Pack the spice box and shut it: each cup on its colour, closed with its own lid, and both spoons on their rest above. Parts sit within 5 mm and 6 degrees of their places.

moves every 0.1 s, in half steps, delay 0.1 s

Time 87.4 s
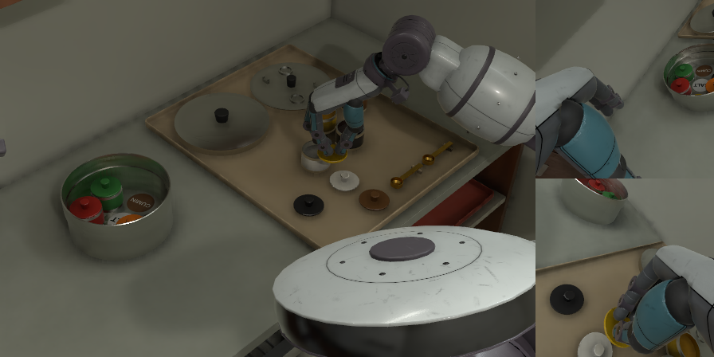C542 R531742542500600499403501523004t522544653i530565654m506572655e652729495 L395699450500600500525500403119t521514652i530370654m506370654e403713336

R493500600504510500500
R493500598504510500500t502511497i499496499m500493497
R494502592502510500500
R495502584502510500500
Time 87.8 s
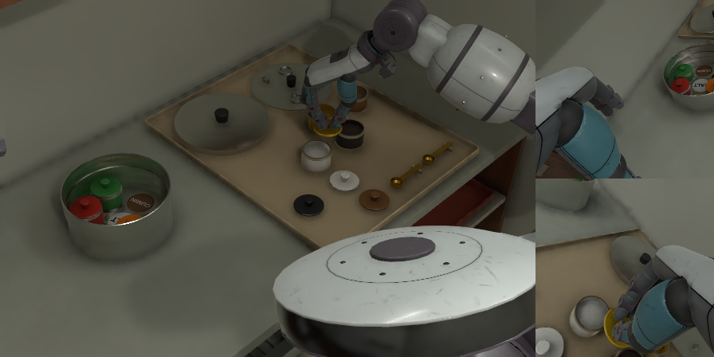C542 R529742559500600499404500528004t522544653i530565654m506572655e647723501 L395699450500600500525500403119t521514652i530370654m506370654e403713336

R496502572502508500500
R497502562502506500500
R500502550502506500500
R500504540
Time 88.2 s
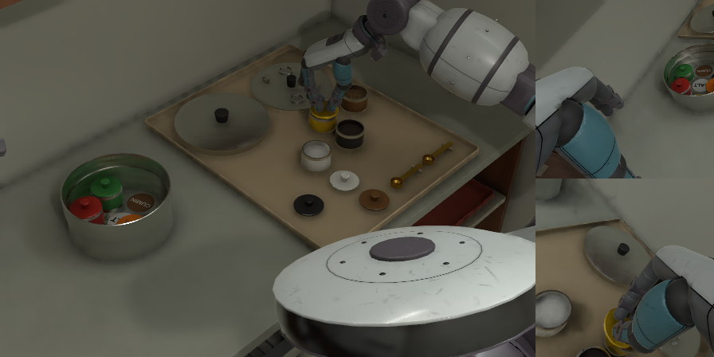C542 R528742576500600499406501534004t523544653i530566654m506571654e642717506 L395699450500600500525500403119t521514652i530370654m506370654e403713336

R501508526
R501512512
R500508502502502500500
hold
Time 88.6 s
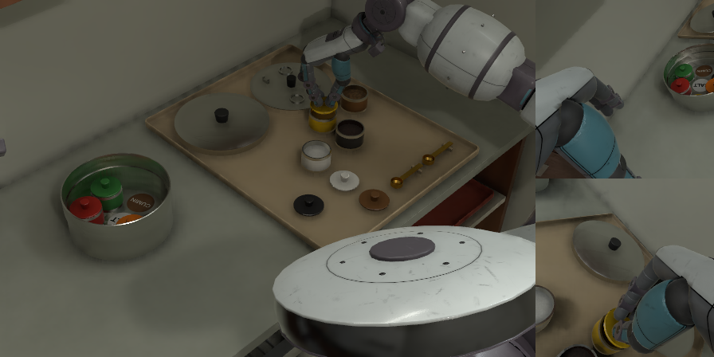C542 R528744581500600499406500535004t523544653i530566654m506571654e640715507 L395699450500600500525500403119t521514652i530370654m506370654e403713336

hold
hold
hold
R500504502
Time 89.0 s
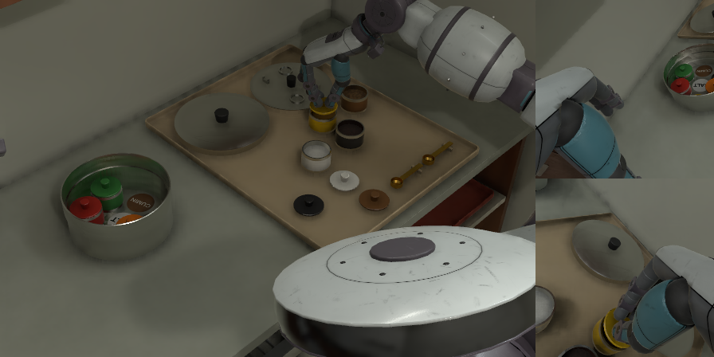C542 R528744580500600500407500536004t523544653i530566654m506571654e640716507 L395699450500600500525500403119t521514652i530370654m506370654e403713336

R500506502t500511497i500494498m501493497
R500508502
R500510500
R502510500
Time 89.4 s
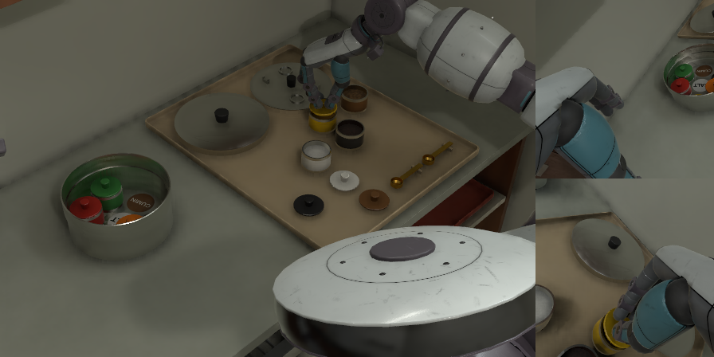C542 R528745581500600500407500536004t522544653i530565654m506571654e640716507 L395699450500600500525500403119t521514652i530370654m506370654e403713336

R502510500e504496498
R500508500
R500508498
R500504500
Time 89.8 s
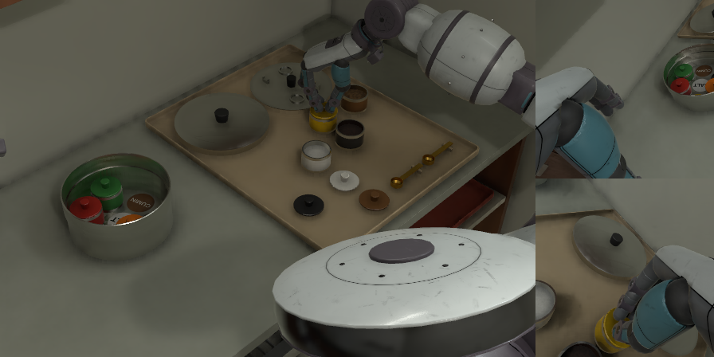C542 R528747581500600500407500536004t522544653i530565654m506571654e641715507 L395699450500600500525500403119t521514652i530370654m506370654e403714336

R502508500
R502508502
R502512502
R500514502
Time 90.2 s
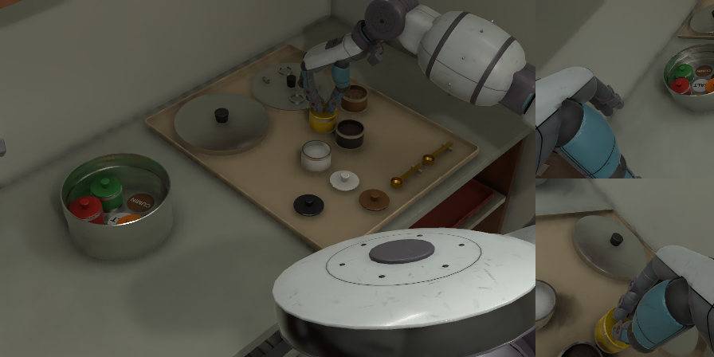C542 R528748581500600500407500536004t523544653i530565654m506571654e641715506 L395699450500600500525500403119t521514652i530370654m506370654e403714336

R500516502
hold
hold
hold
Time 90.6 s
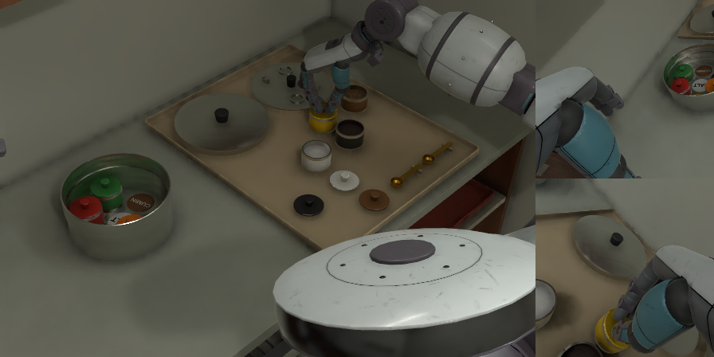C542 R528748581500600500407500536004t522544653i530565654m506571654e641715507 L395699450500600500525500403119t521514652i530370654m506370654e403714336

R502510502
R502506502
R502504502
R502500502t499512496i499496499
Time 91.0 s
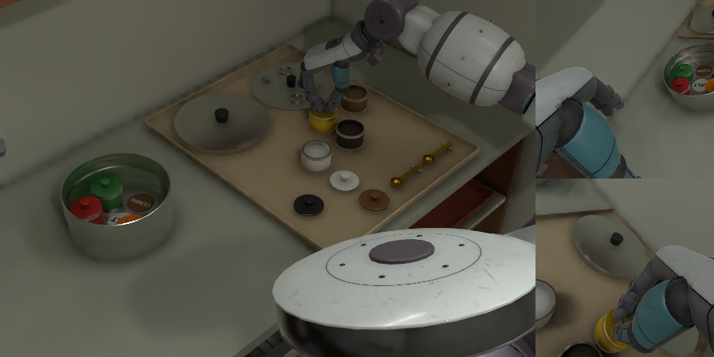C542 R528748581500600500407500536004t523544653i530565654m506571654e641715507 L395699450500600500525500403119t521514652i530370654m506370654e403714336

R502494500
R500490500
R500484500
R500482500
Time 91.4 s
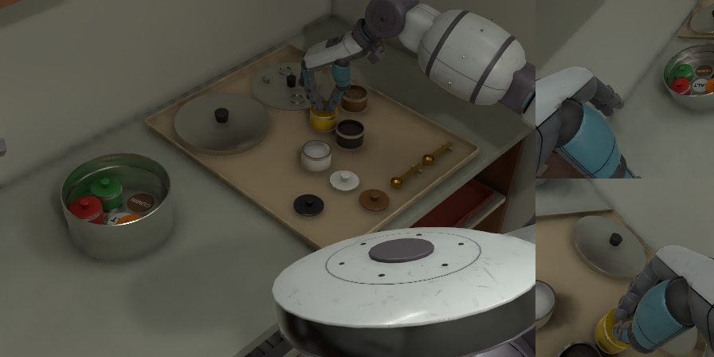C542 R529747581500600500407500536004t522544653i530565655m506571654e641715507 L395699450500600500525500403119t521514652i530370654m506370654e403714336

hold
hold
hold
R498492500
